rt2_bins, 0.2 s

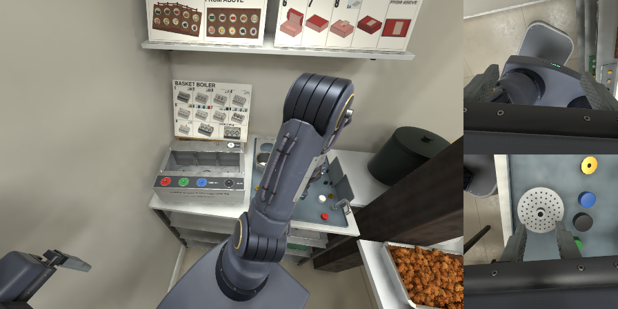R 83 -479 106, 7 6 -100, 66 -75 0, 38. L 250 157 381, 0 0 -100, 34 -94 0, 110. Base. Head -47 48. Camera 24 -58 764, 46 -49 -74, -73 -68 0

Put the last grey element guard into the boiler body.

0 128 128 110 128 128 128 167 128 128 128 128 128 128 0 128 128 128 128 128
